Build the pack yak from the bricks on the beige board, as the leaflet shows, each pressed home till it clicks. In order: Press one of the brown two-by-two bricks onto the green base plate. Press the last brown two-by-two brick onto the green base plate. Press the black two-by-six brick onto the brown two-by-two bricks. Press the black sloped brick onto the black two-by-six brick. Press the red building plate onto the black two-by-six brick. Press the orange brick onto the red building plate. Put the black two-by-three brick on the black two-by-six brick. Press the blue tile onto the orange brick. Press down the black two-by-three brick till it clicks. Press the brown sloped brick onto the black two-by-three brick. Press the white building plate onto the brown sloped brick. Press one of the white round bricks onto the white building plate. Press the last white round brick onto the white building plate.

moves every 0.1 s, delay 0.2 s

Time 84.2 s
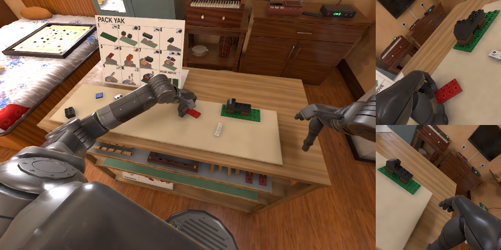C554 R585605319500600500524500597096t515488623i521606624m504606625r487607622l472604602e627546231 L495631365500600501441501419017t517475606i517430607m506456574r490460566l479461560e410597310 E528550

Lt500499499i501503499m500500498r500500498l500500498
Lt500495498i501506498m500500497r500500497l501500497
Lt501494498i501506498m500500497
Lt501492498i501508498m500500497r500500497l501499497
L500496499m500500497r500500497
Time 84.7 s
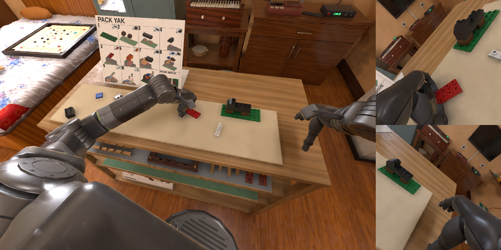C554 R585605319500600500524500597096t515488623i521606624m504606625r487607622l472604602e627546231 L494631365500600501441501419016t517475606i517432607m506456573r490460564l479461558e410597310 E528550

L500492499m500500497l500500498
L500487499m500500497r500500497l500500498
L500483499m500500497l500500498
L500478499
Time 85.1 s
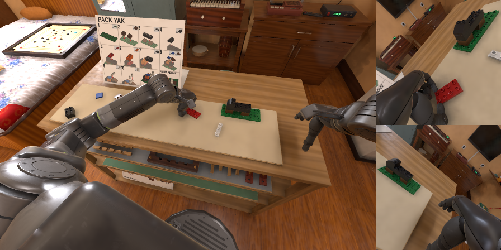C554 R585605319500600500524500597096t515488623i521606624m504606625r487607622l472604602e627546231 L495630364500600501441500419015t517475607i517433608m506456569r490460561l479460555e410597311 E528550

L500477499m500500497r500499498l500499498
L500484499
hold
Lm500499498r500499499l500499499
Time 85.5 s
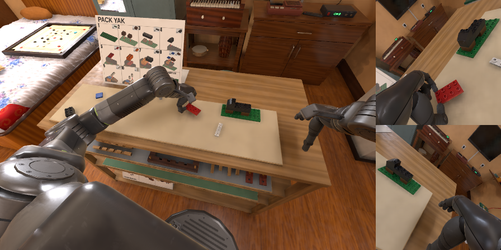C554 R585605319500600500524500597096t515488623i521606624m504606625r487607622l472604602e627546231 L494623365500600501441501419015t517475607i517433608m506456566r490460558l479460553e411595313 E528550

hold
hold
L514495499499508500500r499499499
L529491500498517499500
L545486501497527499500
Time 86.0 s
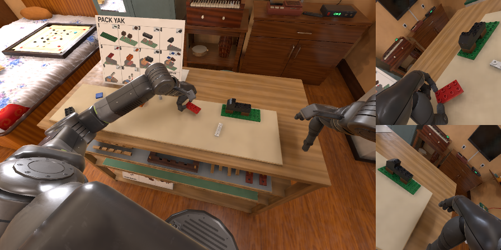C554 R585605319500600500524500597096t515488623i521606624m504606625r487607622l472604602e627546231 L495621364500600501440500420016t517475607i517433608m506455563r490458557l478458551e411594313 E528550

L554483502497534499500
L560481502497537498500
L561481502497538498500
L560481501497538498500
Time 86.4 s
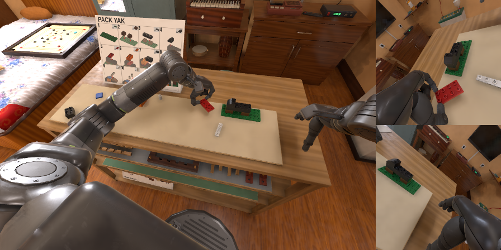C554 R585605319500600500524500597096t515488623i521606624m504606625r487607622l472604602e627546231 L513616365500600496414498448016t517475607i517433608m506455563r490458556l478458551e423593321 E528550

L559481501497538498500
L554483501498534499500
L546488501498529499500
L533501500499521499500
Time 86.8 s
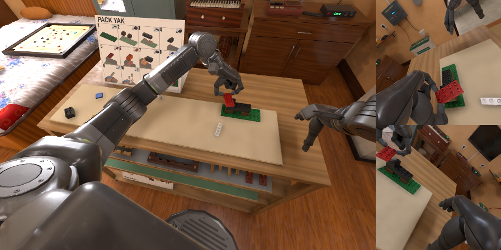C554 R585605319500600500524500597096t515488623i521606624m504606625r487607622l472604602e627546231 L537609366499600491400499498016t517475607i517433608m506455563r490458556l478458551e449587330 E528550

L520514500499513499500
L508523500500506499500
L502523501
L499515500
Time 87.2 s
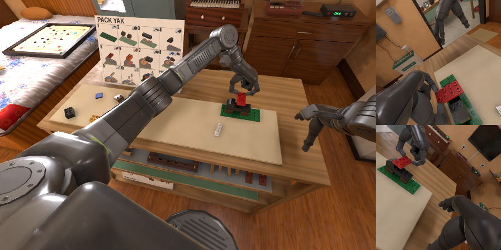C554 R585605318500600500524500597096t515488623i521606624m504606625r487607622l472604602e626546231 L549611366497599489403500524016t517475607i517433608m506455563r490458556l478458551e469578331 E528550

hold
hold
hold
hold
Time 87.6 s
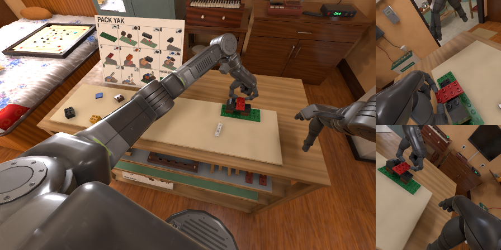C554 R585605318500600500524500597096t515488623i521606624m504606625r487607622l472604602e626546231 L549616366497599490403500525016t517475607i517433608m506455563r490458556l478458551e471580330 E528550

L499499500
L498499500
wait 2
L497500500498500501500
L495501500496500501500
L496501500
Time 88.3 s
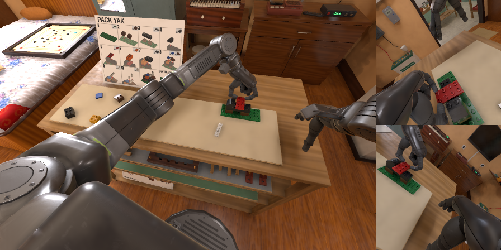C554 R585605318500600500524500597096t515488623i521606624m504606625r487607622l472604602e626546231 L549616366498599490403500525016t517475607i517433608m506455563r490458556l478458551e471580330 E528550

L498501499
L499502499
L499503499
hold
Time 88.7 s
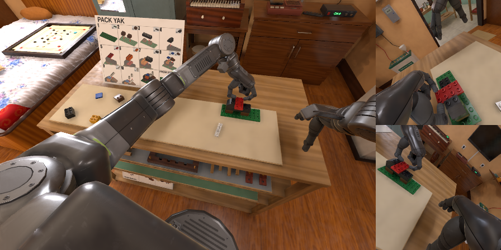C554 R585605318500600500524500597096t515488623i521606624m504606625r487607622l472604602e626546231 L548617366497599486403500525016t517475607i517433608m506455563r490458556l478458551e471580330 E528550

hold
hold
Lt500494498i501506498
Lt500498499i500502499
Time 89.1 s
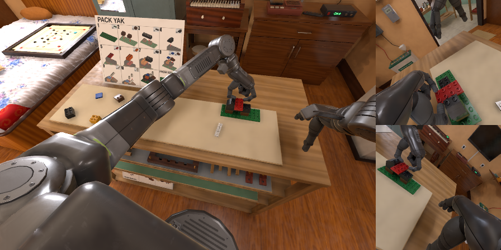C554 R585605318500600500524500597096t515488623i521606624m504606625r487607622l472604602e626546231 L548618366497599487403500525016t517475607i517433608m506455563r490458556l478458551e471580330 E528550

Lt500501500i500499500
Lt500502500
Lt500503500i500498500
Lt500503500i500497500
Lt499504500i499495500m500500502r500501501l500501501
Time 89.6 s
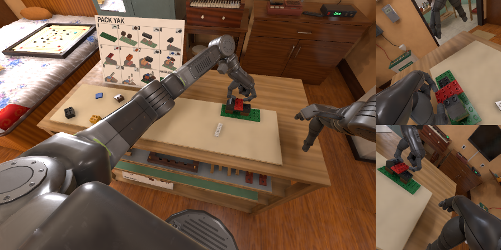C554 R585605318500600500524500597096t515488623i521606624m504606625r487607622l472604602e626546231 L548618366497599487403500525017t517475607i517432608m506455563r490458556l478458551e471580330 E528550

Lt499502500m500501506r501503503l500500503
Lm500502507r500502506l500501504
Lm500501507l501503504
Lm500500506r500500503l501502505
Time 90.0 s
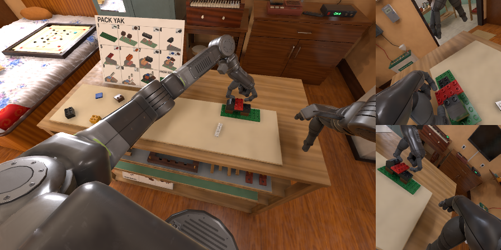C554 R585605318500600500524500597096t515488623i521606624m504606625r487607622l472604602e626546231 L548618366497599487403500525023t517480607i516427608m506456565r490459557l478459552e471580330 E528550

Lr500500502
Lr500500502
Lm500500501r500500502l500500502
Lr500500502
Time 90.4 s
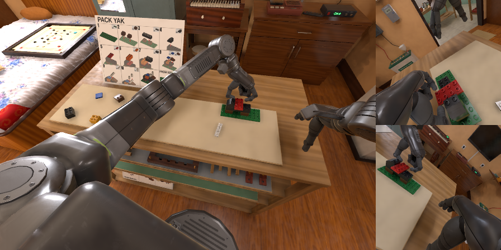C554 R585605318500600500524500597096t515488623i521606624m504606625r487607622l472604602e626546231 L548618366497599487403500525023t516480607i516426608m506457573r490460563l478461558e471580330 E528550

Lr500500502
L499497500
L498487500
L498477500500498500500t500497500i500503500
L498479498501491501500t501495500i501505500
L498487496501482501500i501505500
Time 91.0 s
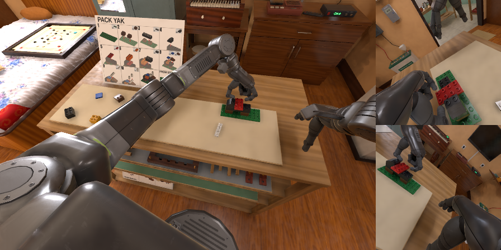C554 R585605318500600500524500597096t515488623i521606624m504606625r487607622l472604602e626546231 L548617367496599486403500525023t516480607i516426608m506457574r490460566l478461560e471580330 E528550

L497495494502473501500i501505500
L496498494503467501500t500498500i500505500
L496500493503464502500i500505500
L497499492503462502500t500498500i500505500
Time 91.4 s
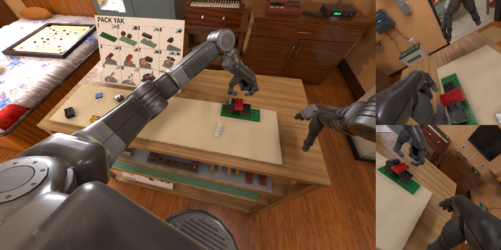C554 R585605318500600500524500597096t515488623i521606624m504606625r487607622l472604602e626546231 L547611366498599488400498503015t517475607i517432608m506457574r490460566l478461560e465582331 E528550

L498499492503462502500t501497500i501505500
L498499493503463501500t501496500i501505500
L497499493503463502500t500496500i501505500
L497499493503463502500t500496500i501505500e509504497
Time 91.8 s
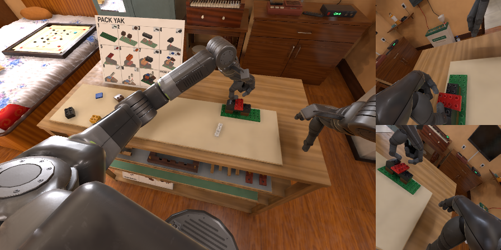C554 R585605319500600500524500597096t515488623i521606624m504606625r487607622l472604602e627546231 L547611363500600492411497454010t517472607i518438608m506457574r490460566l478461560e457589329 E528550

L498498493504463502500t499497500i500505500
L499499493504465502500t500496500i500505500
L499499494503470502500t500496499i500505499
L499501496502478501500t500496499
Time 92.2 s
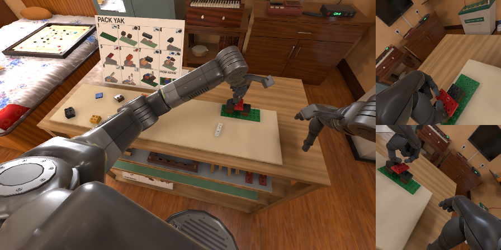C554 R585605319500600500524500597096t515488623i521606624m504606625r487607622l472604602e627546231 L546611361501600497445498417002t518468607i519444608m506457574r490460566l478461560e459591327 E528550

L499508497501487501500t500497500
L499516498500494501500t500497500
L499517499t500496500i500501500
L499514500t500495500
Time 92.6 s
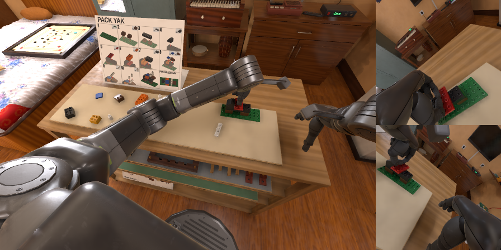C554 R585605319500600500524500597096t515488623i521606624m504606625r487607622l472604602e626546231 L545612360500600501474501403000t517463606i519448608m506457574r490460566l478461560e465593325 E528550

L499512500
L499515500t500499499i500501499
L499514500t501497498i501504498m500500498r500499498l501500498
Lt501494497i501507497m500500497r500500497
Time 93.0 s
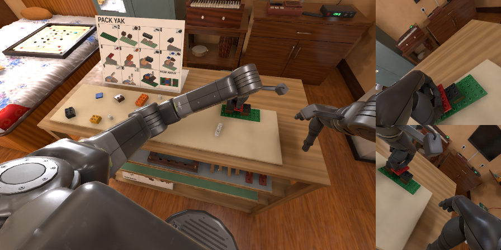C554 R585605319500600500524500597096t515488623i521606624m504606625r487607622l472604602e627546232 L546617360500600501476501403000t517460606i519449607m506457574r490460566l478461560e465595324 E528550

Lm500500497l501499497
Lm500500497r500500497
Lm500500497r500500497l501500497
L499507499m500500497l500500498
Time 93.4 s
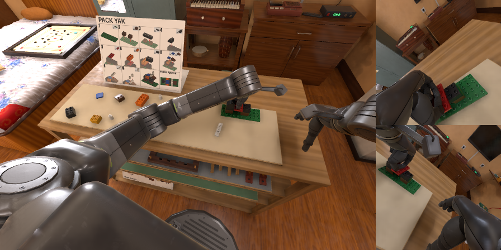C554 R585605319500600500524500597096t515488623i521606624m504606625r487607622l472604602e627546232 L546618361501600501476501403000t517460604i519449606m506457571r490460563l479460557e465595324 E528550

L499500499m500500497r500500497l500500498
L500492500m500500497l500500498
L500486500m500500497r500499497l500499498
L500481499t501494497m500500497l500499498e502490506
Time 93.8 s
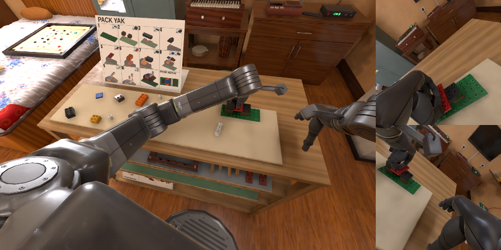C554 R585605319500600500524500597096t515488623i521606624m504606625r487607622l472604602e627546232 L546617360500600500476500403000t517460605i519450607m507456567r490460560l479460554e465595324 E528550

L499480498t501493497i501506497r500499498l500499498
L498481499t501492496i501507496m500499498r500499499l500499498
L498483499r500499499
L499488499m500499499r499499499l500499499
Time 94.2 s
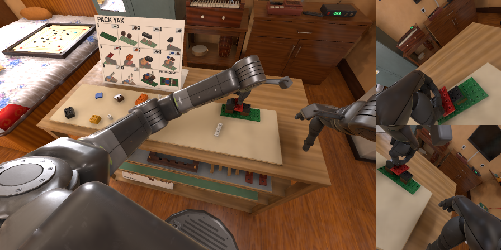C554 R585605319500600500524500597096t515488623i521606624m504606625r487607622l472604602e626546231 L546611360500600500476500403000t517460606i519450607m507456564r490459557l478459552e466592325 E528550

L499493500i499506496r499499499
Lr500499499
Lt502492496
Lt502492496r500499500
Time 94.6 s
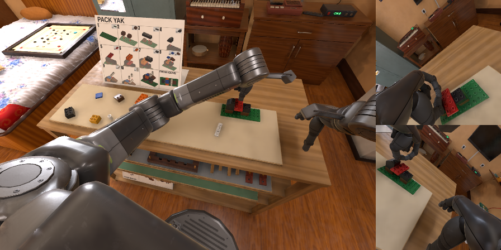C554 R585605319500600500524500597096t515488623i521606624m504606625r487607622l472604602e626546231 L546607360500600500476500403000t517459606i521451607m507455563r490458556l478458551e467590326 E528550

hold
Lt502496502i499501503m500501504
Lt501508512i498482517m499502522r500500501l500500501
Lt498533519i500461520m498485550r500501502l501502502
Lt496547514i503451511m499453555r500501505l501501503
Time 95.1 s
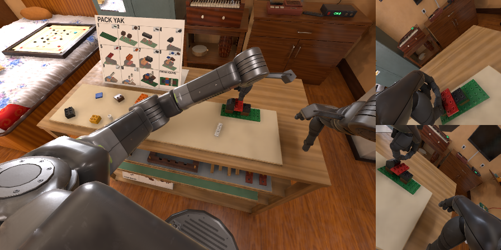C554 R585605319500600500524500597096t515488623i521606624m504606625r487607622l472604602e626546231 L545607360500600500476500403000t517460608i520449610m507456565r490457556l478458551e467590326 E528550

L499499499t498542505i505465501m501444538r500502508l501503505
Lt500522498r500501504l500501506
Lt501510498i502493498m501480501r500500502
Lm500488500r500500502
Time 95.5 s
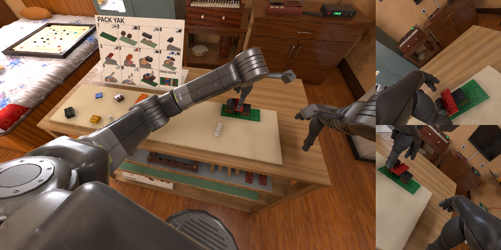C554 R585605319500600500524500597096t515488623i521606624m504606625r487607622l472604602e626546231 L545607360500600500476500403086t515506625i522399626m506410625r490459562l479461555e467590326 E528550

Lt500499500i501500500m500497500r500501503l501500502
L490500501t500490501i500508501m500505500
L475501505500501500500t500487501i500513501m500511500
L455502509t500495501i500504500m500502500
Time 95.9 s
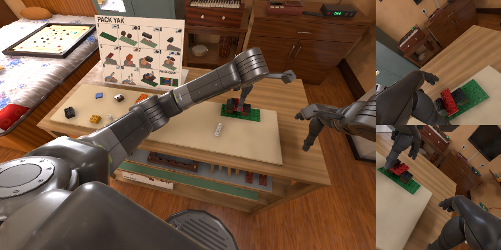C554 R585605319500600500524500597096t515488623i521606624m504606625r487607622l472604602e626546231 L545607360500600500476500403096t515510624i524396625m506397625r490460565l479461559e467590326 E528550

L441502511500502500500t500499500i500499500m500501500
L433502512500503500500t500498500i500502500m500503500e435503498
L430503513500503500500t500494500i500504500m500504500l500500499e431499494
L430504513499502500500t500499500i500501500m500502500l500501500e431496490
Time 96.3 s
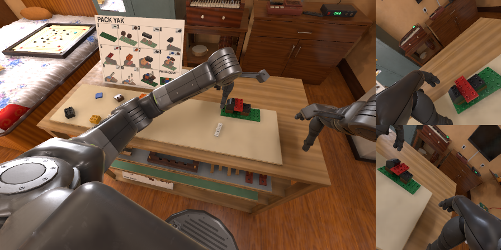C554 R585605318500600500524500597096t515488623i521606624m504606625r487607622l472604602e626546231 L527608363500600501474500404084t515502625i524403626m506403625r490460566l479461560e453593327 E528550

L431505513499502500500t500499500i500499500m500501500l500501500e433493485
L431504513500503500500t500494500i500503500m500504500r500500499l500500499e434488481
L431502512500503500500t500500499i500502500m500501500r500500501l500499500e435482477
L432501511500502500500t500497500m500502500r500499500e438476475
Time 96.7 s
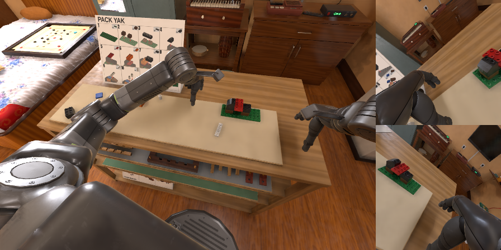C554 R585605319500600500524500597096t515488623i521606624m504606625r487607622l472604602e627546231 L500610369500600500470500404077t515498625i524405626m506407625r490460566l479462560e426592323 E528550

L432501512500502500500t500504500m500499500r500500501
L433502512500503500500m500499500
L432502513
L433502512500502500500
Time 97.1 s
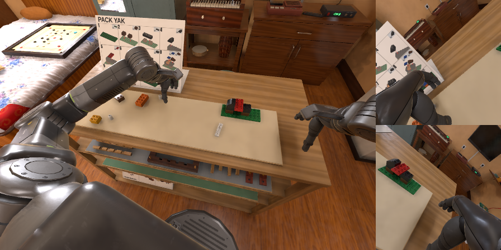C554 R585605319500600500524500597096t515488623i521606624m504606625r487607622l472604602e627546231 L473611374500600500467500406074t515497625i524407626m506409625r490460566l478461560e401583313 E528550

L435502511500502500500
L450505508500502500500
L469510506
L486511502
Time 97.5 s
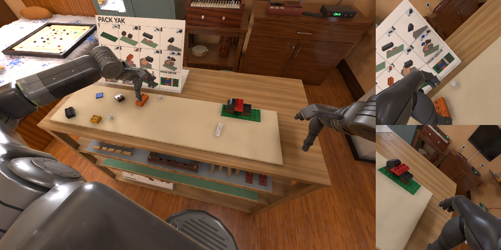C554 R585605319500600500524500597096t515488623i521606624m504606625r487607622l472604602e627546231 L447613379500600500464500407076t515499625i524407626m506408625r490460566l478461560e384562302 E528550

L495506500
hold
hold
L501499499
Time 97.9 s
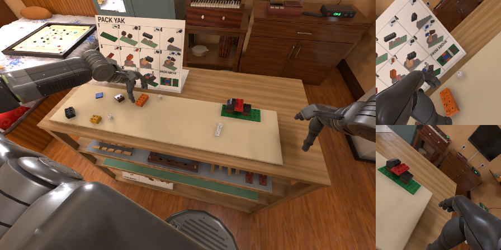C554 R585605319500600500524500597096t515488623i521606624m504606625r487607622l472604602e627546231 L441616380500600500463500407076t515499625i524407626m506408625r490460566l478461560e381553299 E528550

hold
L501504499
L502513499i500499500
L502520499t500495500i500505500m500506500
L501521499t500489500i500511500m500512500
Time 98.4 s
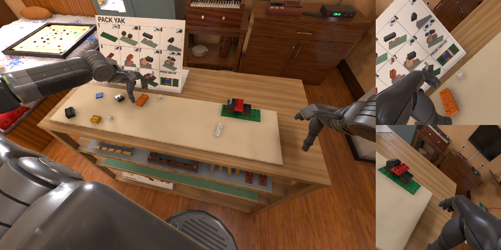C554 R585605319500600500524500597096t515488623i521606624m504606625r487607622l472604602e627546231 L442617380500600500463500407076t515499625i524407626m506408625r490460566l478461560e381554300 E528550

L500515499t500489500m500512500
Lt500489500i500510500m500512500
Lt500499500i500499500m500501500
Lt500488500i499504500m500505499r500500498l500500499
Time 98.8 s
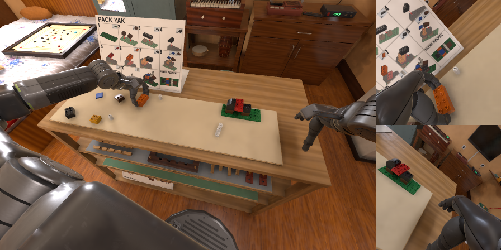C554 R585605319500600500524500597096t515488623i521606624m504606625r487607622l472604602e627546231 L442625380500600500463500407060t515492625i524416626m506416626r490460566l478461560e382559300 E528550

Lt501476497i499509499m500510497r500500497l501500497
Lt502470495i499513498m500514496r500500497
Lr500500497
Lt502470494i499515498m499517496r500500497l501500498
